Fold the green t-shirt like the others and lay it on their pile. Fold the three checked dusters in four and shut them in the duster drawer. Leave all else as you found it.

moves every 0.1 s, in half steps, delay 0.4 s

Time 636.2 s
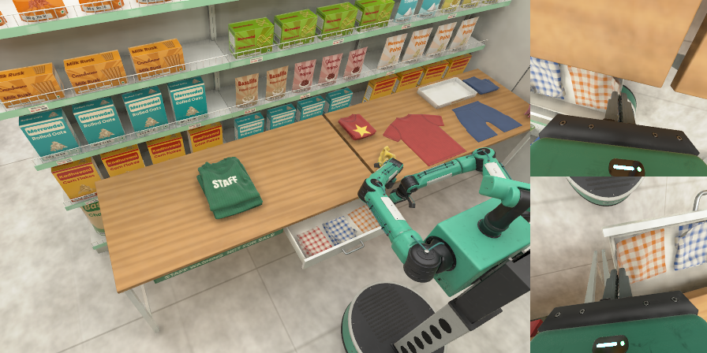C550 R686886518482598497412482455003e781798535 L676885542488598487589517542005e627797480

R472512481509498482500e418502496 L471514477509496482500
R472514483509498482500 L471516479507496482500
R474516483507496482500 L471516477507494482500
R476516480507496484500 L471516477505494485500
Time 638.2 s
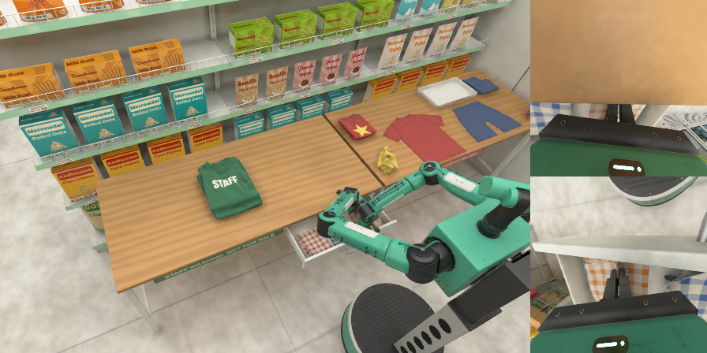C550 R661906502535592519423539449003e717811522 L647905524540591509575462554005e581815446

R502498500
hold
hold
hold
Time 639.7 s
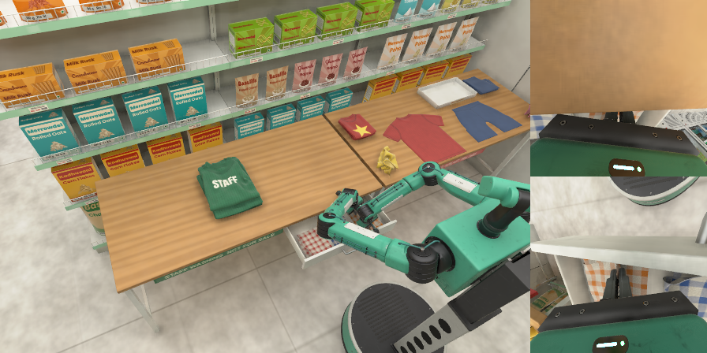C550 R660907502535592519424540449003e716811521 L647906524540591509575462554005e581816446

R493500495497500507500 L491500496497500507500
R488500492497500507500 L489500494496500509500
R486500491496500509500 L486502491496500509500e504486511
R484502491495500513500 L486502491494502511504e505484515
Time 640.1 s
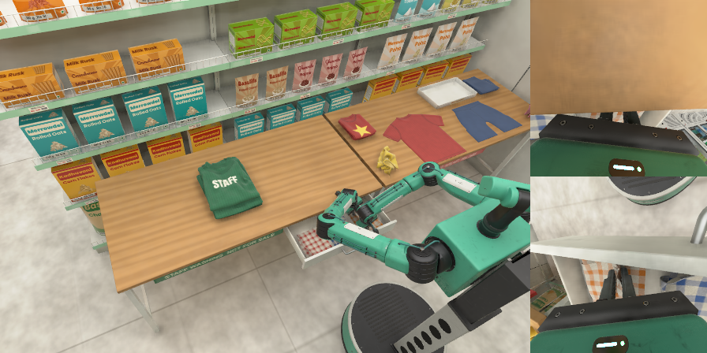C550 R659907501534592519423538449014e716811521 L645906523540591509575462555016e580816445

R486504491493500516500 L486502491493502516500
R487504488491500516500 L488502490491502518497
R485502489491498518500 L488500490491502516500
R486502491493498518500 L484500489493502516500
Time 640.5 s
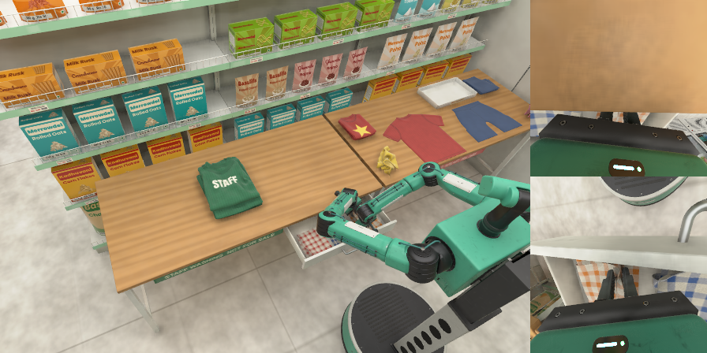C550 R656907500528595516421532448015e717812521 L642907522534594506577469556018e580814447

R488500490493500516500 L484500489493502516500
R488496490493500514500 L488496490495502513500
R488492492494502511500 L491492494494504511500
R491488494496504509500 L495488495496504509500
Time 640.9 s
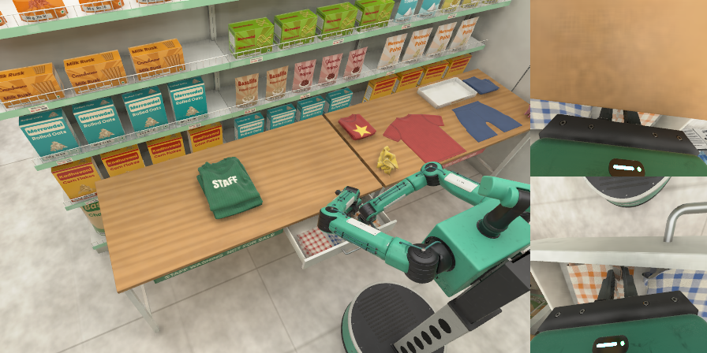C550 R653908498516598511418519446015e721813522 L639907520522597500581481556017e582810450

R493480495497504507500e503490505 L497480496497504507500
R493470497499504506505 L499470496499506506503
R496456499499504504500 L500456498499506504500
R502446502499506504511 L504444501499506504500
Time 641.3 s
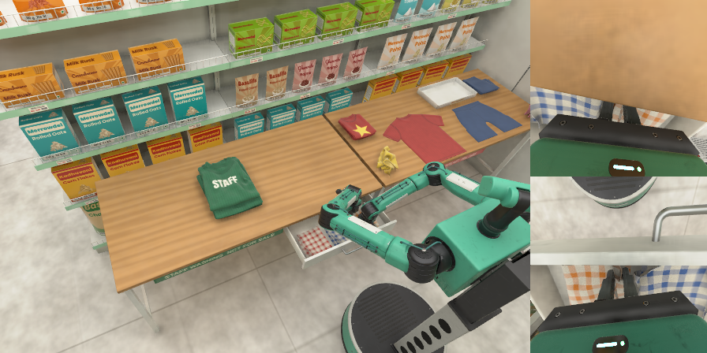C550 R650908496508599507417510446015e724814524 L636907519514599496583490555017e583808452

R509434502499508504500 L510432508499506504500e501460516
R515426501497508505506e525460524 L516424517497508505500e509456523
R523418504497508507500 L521420524497510505500e518458529
R527416505497508507504 L526418529497510507500e525458532
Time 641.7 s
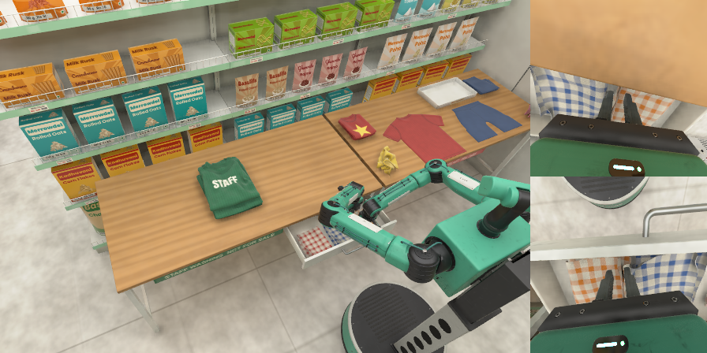C550 R649900496503600505414505449027e726811525 L636899518509599494586495552020e582804453

R530424508497508505500 L530424529499508504500e526464529
R531434510 L529434525498506500500e523472524
R524452509500502500500 L524450518
R520468506 L515464515
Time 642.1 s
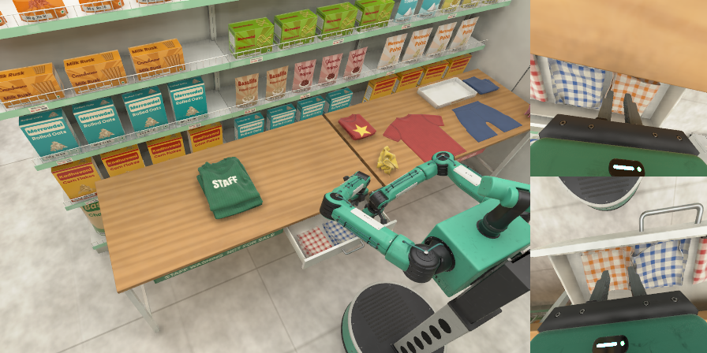C550 R652884497499600503411500454038e732803531 L639883523505600492589499546020e583794457

R511482504 L508482509
R504492501500500500505 L502494502
hold
R500500498500500500497
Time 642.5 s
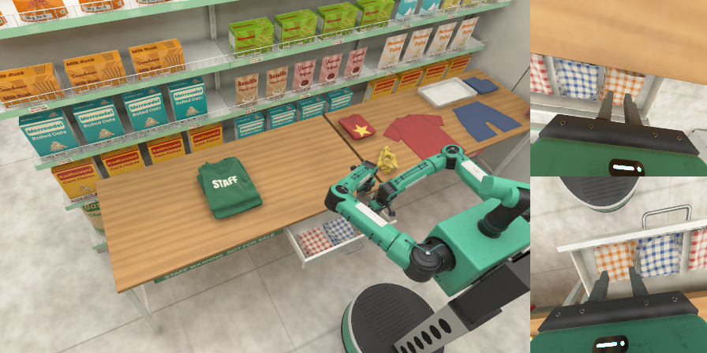C550 R658872499497600502410498457038e740795535 L645871528504600491590500543020e587787462

hold
hold
R502498498
hold
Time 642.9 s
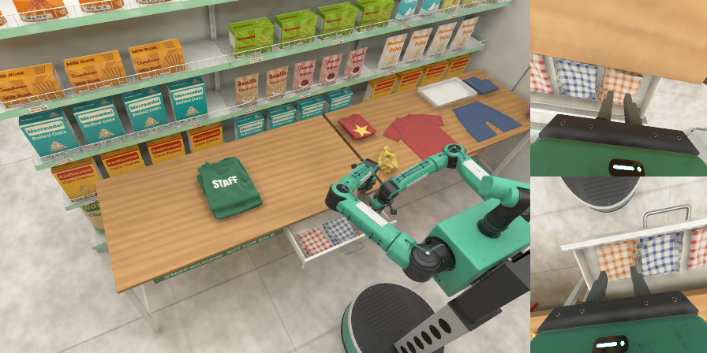C550 R659870499497600502410498457041e742794535 L645869529504599491590500543020e588786463

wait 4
R500498498 L499498496
hold
hold
hold
R504496499 L490490490502500502503
R511490502502502500505 L477482478507500503497
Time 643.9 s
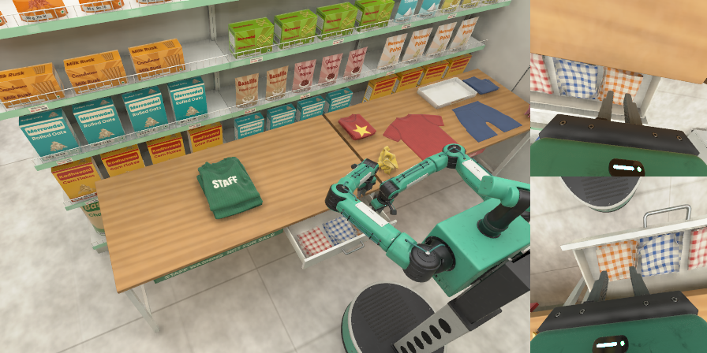C550 R658870499497600502410498457040e742794535 L645870528504599491590500543020e588786463

R515484505504502499500 L464476464509500504500
R519482504504502499500 L458472453509500506500
R524482505504502497500 L455474448511500506500e449470451
R526480509 L456478445511500506496
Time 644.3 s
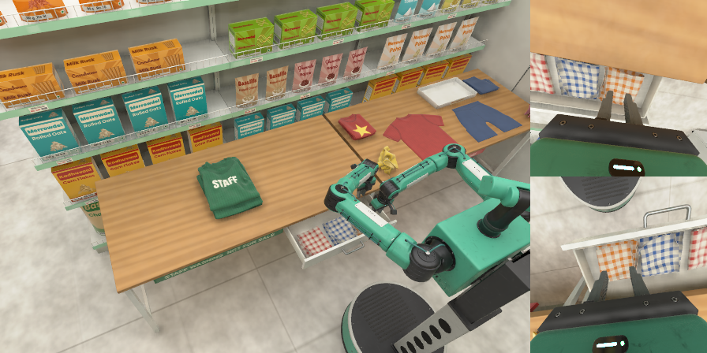C550 R659870500497600502410499457040e742794535 L643868527503600492590500543023e587786462

R526480509504502499500 L458482443509500504500
R526480507504502499500 L458486443511500506500
R526482507504502499504 L460494441514500507500
R526480509504502499500e521480504 L461496438514500507497
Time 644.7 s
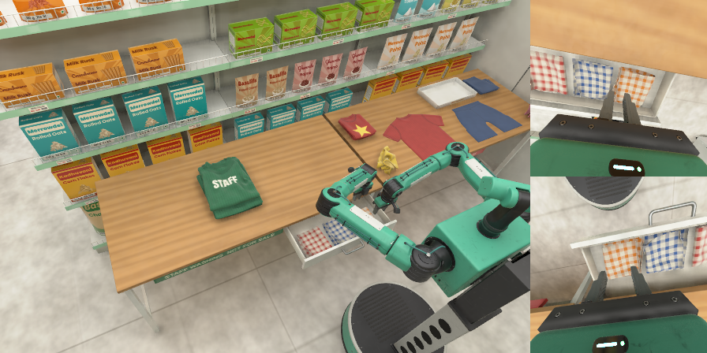C550 R663867501499600505409501458045e745791536 L634863517499600501590500543013e576780453

R526482509504502497500 L465502438514500507500
R526484509504502497500 L471508436516500507500
R526486509 L474516434516500507500
R526484509504502499500 L477518435514500507500
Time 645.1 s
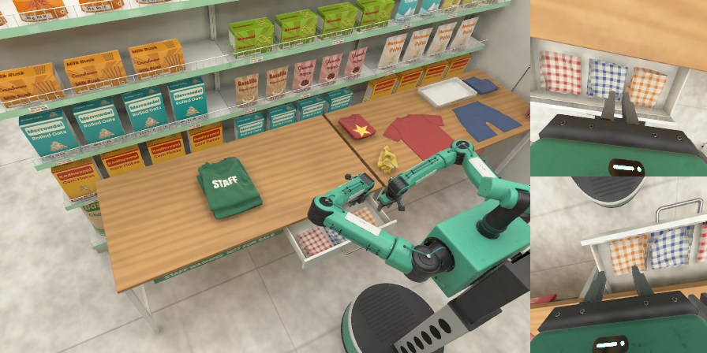C550 R669862503499600508409502460049e750789538 L625861505495599510590500543010e566777439

R526484507504502499500 L483520434514500507500
R526486509504502499505 L485520436516500509497
R526486509504502499500 L485522436516500509500
R527486511504504499500 L485526438516500509500
